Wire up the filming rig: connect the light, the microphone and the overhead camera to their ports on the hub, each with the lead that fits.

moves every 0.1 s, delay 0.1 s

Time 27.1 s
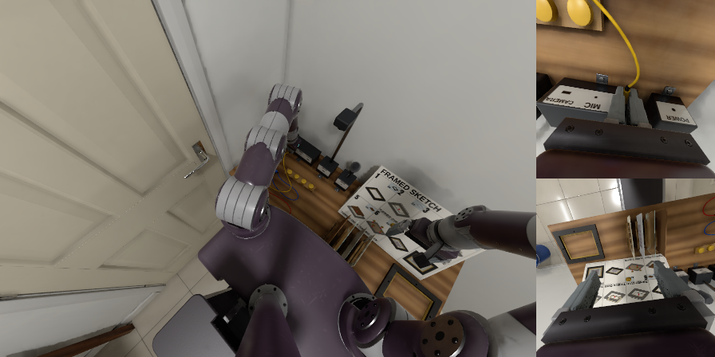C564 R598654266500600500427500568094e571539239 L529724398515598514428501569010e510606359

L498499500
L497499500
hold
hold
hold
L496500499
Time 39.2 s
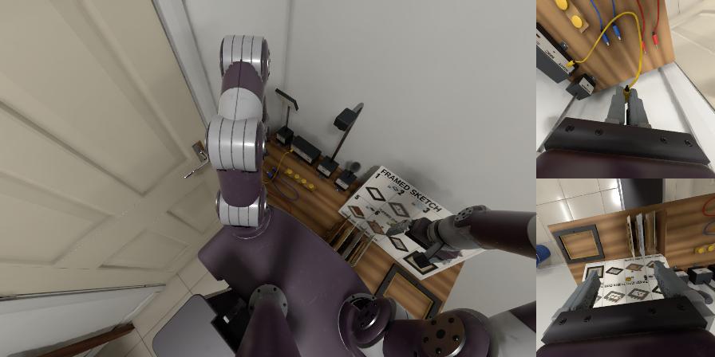C565 R598654266500600500427500568094e571538239 L487681378498597526400500492010e486559337

L504481506500515500500
L503483507500515500500
L503485507500514500500
L503488507500513500500
L503491505500511500500
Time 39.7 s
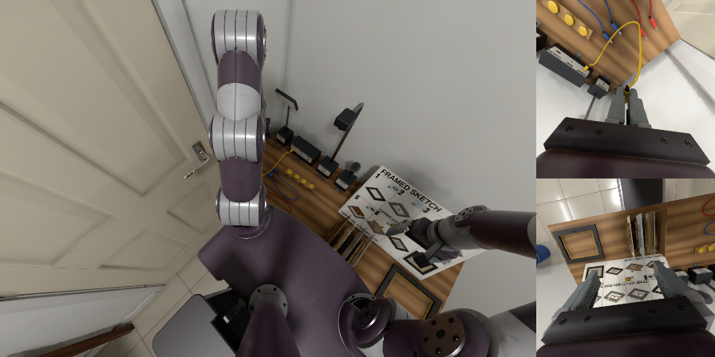C565 R598654266500600500427500568094e571538239 L489671382505597526402500520010e484552338

L502493503500507500500
L501495502500505500500
L500497501
hold
L500498499501500500500
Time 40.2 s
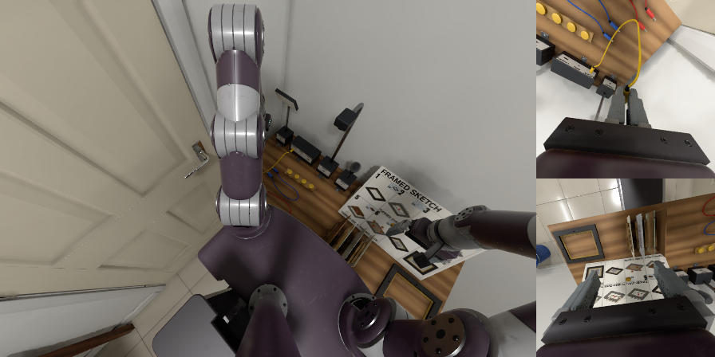C564 R598654266500600500427500568094e571538239 L490669384508597524405500531010e484551338

hold
hold
hold
hold
L499501500500502500500
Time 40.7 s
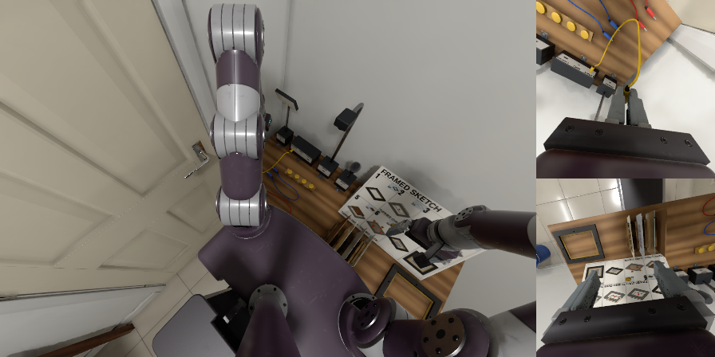C565 R598654266500600500427500568094e571538239 L490669384508596525405500531010e484551338

L499504501500504500500
L499506502500506500500
L500508502500507500500
L501511503500509500500
L502514505500512500500
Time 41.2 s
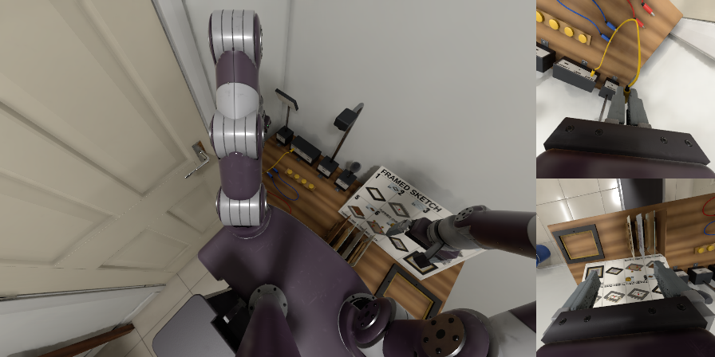C565 R598654266500600500427500568094e571538239 L490673385511597524409500541010e483554340

L503515506500512500500
L503516506501512500500
L503516507501512500500
L504517507500512500500
L505518508500512500500
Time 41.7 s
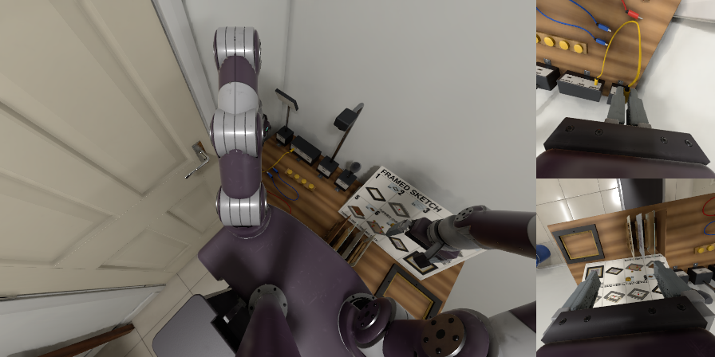C565 R598654266500600500427500568094e571538239 L492683389516597520421500561010e482563346

L505518509501512500500
L505519508501512500500
L506519508500511500500
L507519508
L507520509501500500500
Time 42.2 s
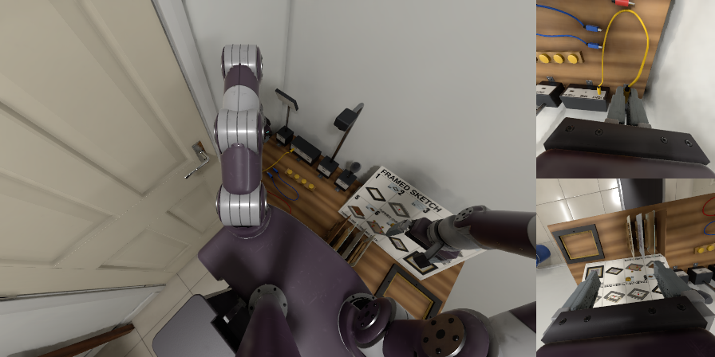C565 R598654266500600500427500568094e571538239 L495696395520597515436501577010e483578355

L508522510501497500500
L509523511501497500500
L510525511501496500500
L511527511501496500500
L512527513501496500500
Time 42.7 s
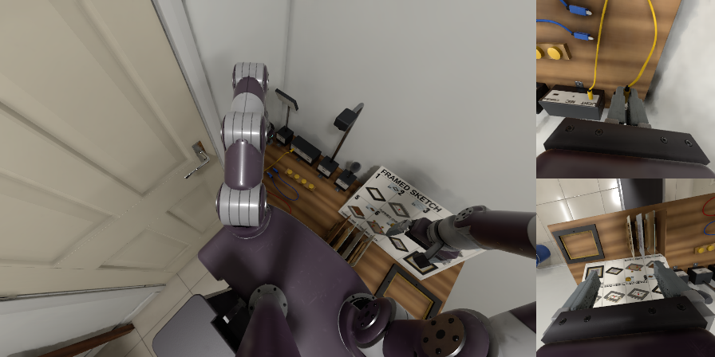C565 R598654266500600500427500568094e571538239 L500711401519597517432500573010e487592360

L512525514501496500500
L512522512501497500500
L511519509501497500500
L508514507
L505509504501498500500
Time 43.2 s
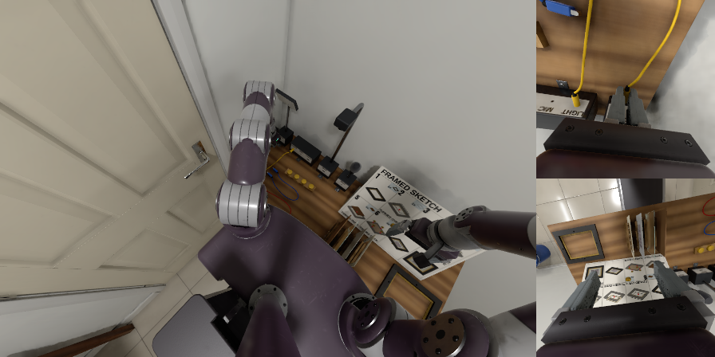C565 R598654266500600500427500568094e571538239 L506723407518597518428500570010e492607362

L502504502
hold
L500498499
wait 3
L500498499
L501498501
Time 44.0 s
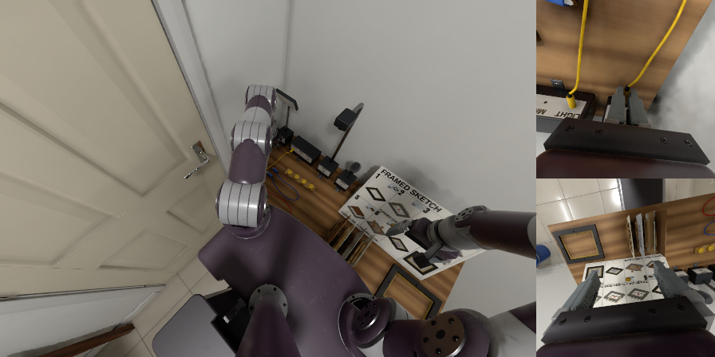C565 R598654266500600500427500568094e571538239 L507724408517597519428500569010e492608362

L503497502
L504497502
L504498503
L503499503
L503498503500500499500
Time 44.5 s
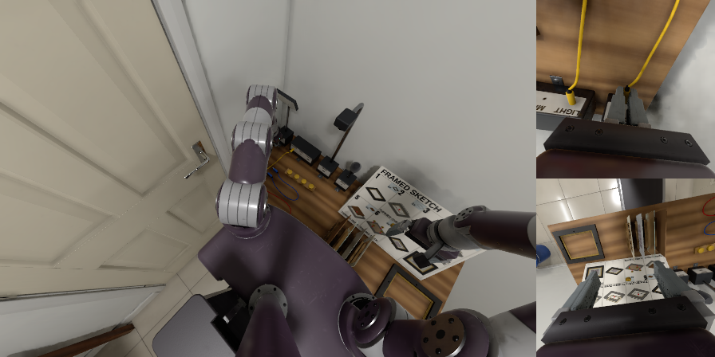C565 R598654266500600500427500568094e571538239 L508724409517597519427500569010e493608363

L504497503
L503498502
L502499501
L502499500
L502498500
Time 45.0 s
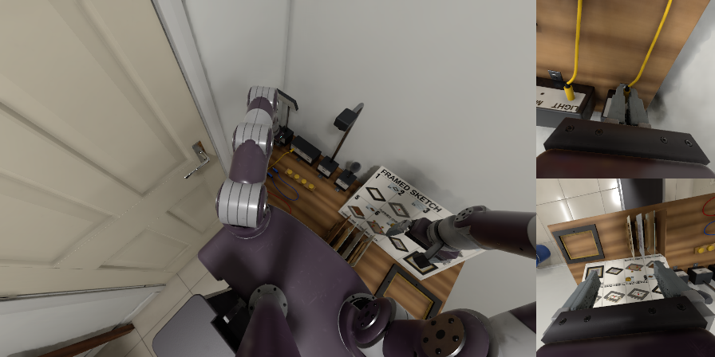C565 R598654266500600500427500568094e571538239 L510724411518597518427501569010e494610363

L501498500
L501498500
L501498501
L501499501
L501499500
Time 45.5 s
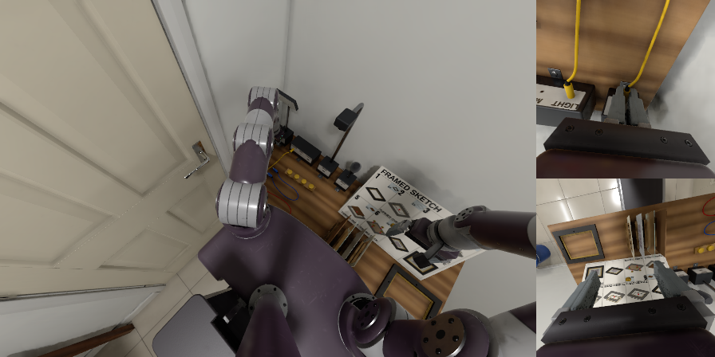C565 R598654266500600500427500568094e571538239 L511723412518597518427500569010e494610363

L501499500
L501498501
L501498501
L501498501
L502498501
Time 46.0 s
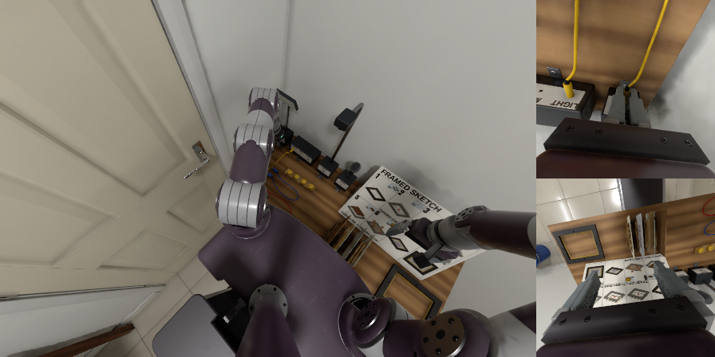C565 R598654266500600500427500568094e571538239 L511724413518597518428501569010e494611363

L502498502
L500499499500500500500
L499498499
hold
hold
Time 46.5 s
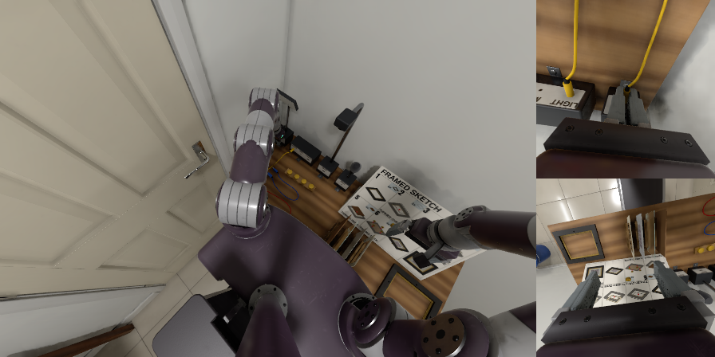C565 R598654266500600500427500568094e571538239 L511724413518597518428501569010e494611363

hold
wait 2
L501498501
L503498503
L504498505
L504498505
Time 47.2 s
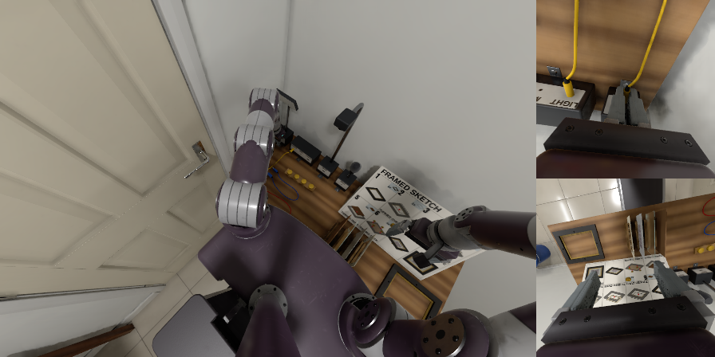C564 R598654266500600500427500568094e571538239 L512724413518597517428501569010e495612363

hold
L504498505
L504498505502500499500
hold
L503498504
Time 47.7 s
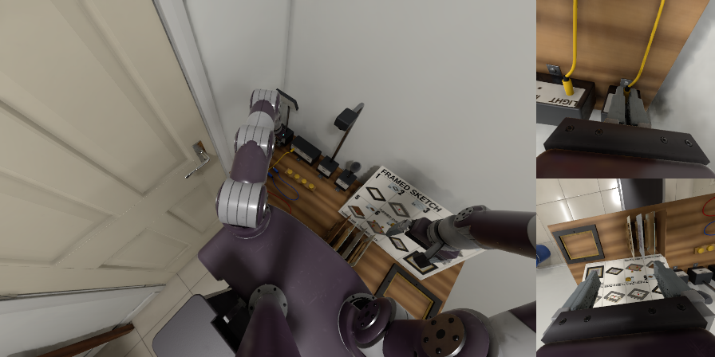C564 R598654266500600500427500568094e571538239 L513724414518597517428501569010e496612363

L504498504
L504498504
hold
L504498505
hold
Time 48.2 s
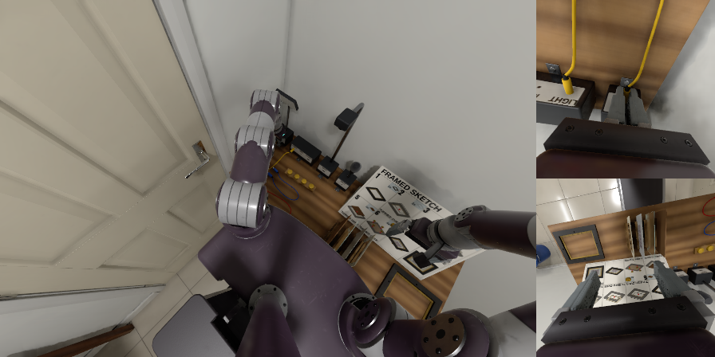C564 R598654266500600500427500568094e572538239 L513724414518597517428501569010e496613363

hold
L502499502501500500500
L503498503
L503498503502500499500
L503497503
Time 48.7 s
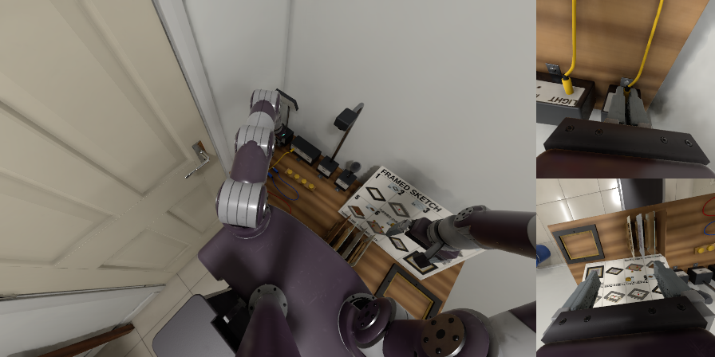C564 R598654266500600500427500568094e571538239 L513724414517597517428501569010e496612363

L502497502
L501497501
hold
L500498500
L500498499
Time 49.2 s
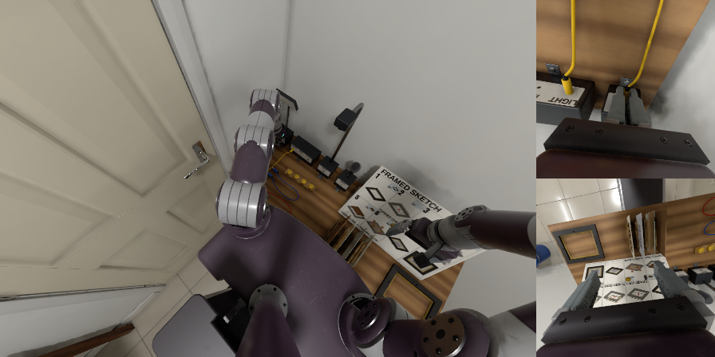C565 R598654266500600500427500568094e571538239 L512724414518597518428501569010e495612363

L499498498
L498498498
L497498497
hold
hold
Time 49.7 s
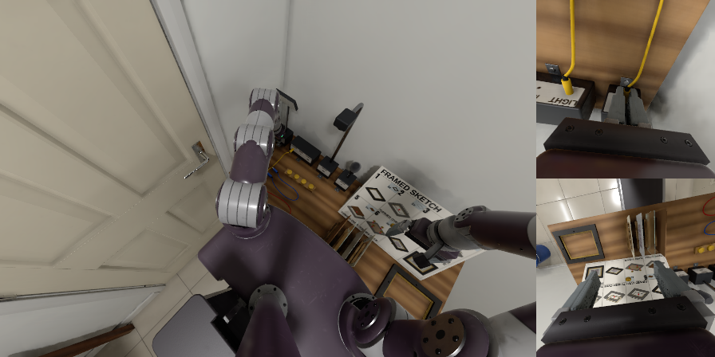C565 R598654266500600500427500568094e570538238 L512724414519597518428501569010e494611362

hold
hold
hold
L499498498500500500500
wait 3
L500499499
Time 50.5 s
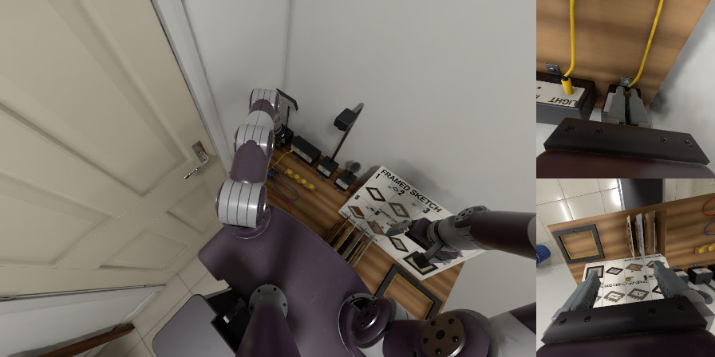C565 R598654266500600500427500568094e570538238 L512724414519596518428501570010e495612362

hold
hold
hold
L500499499500500500518
hold
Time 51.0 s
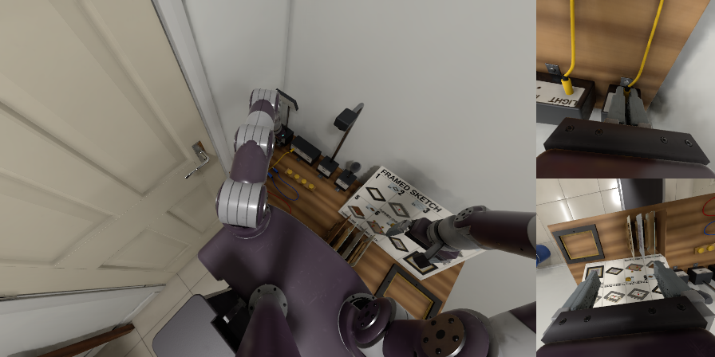C565 R598654266500600500427500568094e571538239 L513724414519596518428501569013e495612363

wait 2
L500498498
hold
L499497498
L497494497
L496489496
